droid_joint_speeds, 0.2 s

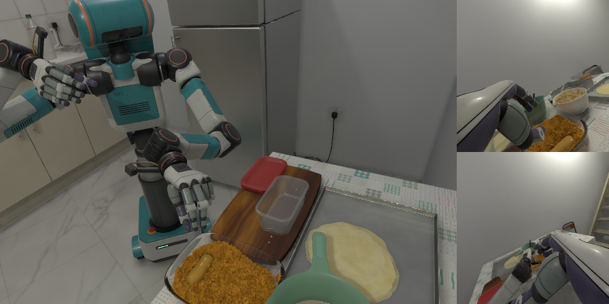R joints 74 51 -22 142 -108 73 -82, 435 -56 344, 11 85 -51, 99 -3 17, 93, tips 15 -10 122, 21 103 119, 4 105 123, -13 105 119, -28 101 98. L joints 59 18 -40 94 -18 -73 69, 758 126 125, 66 3 -75, -68 -40 -62, 37, tips 15 -21 122, 24 -73 123, 6 -74 123, -9 -31 79, -19 -33 71. Torso joints 228. Camera 1182 128 538, -84 17 -52, 25 96 -9

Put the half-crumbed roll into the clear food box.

[0.00, 0.00, 0.00, 0.00, 0.00, 0.00, 0.00, 0.00, 0.000, 0.000, 0.000, 0.000, 0.000, 0.000, 0.000, 0.000, 0.000, 0.000, 0.000, 0.000, 0.000, 0.000, 0.000, 0.09, -0.20, -0.07, -0.35, -0.14, 0.10, 0.07, 0.60, 0.000, 0.000, 0.000, 0.000, 0.000, 0.000, 0.000, 0.000, 0.000, 0.000, 0.000, 0.000, 0.000, 0.000, 0.000, 0.000]
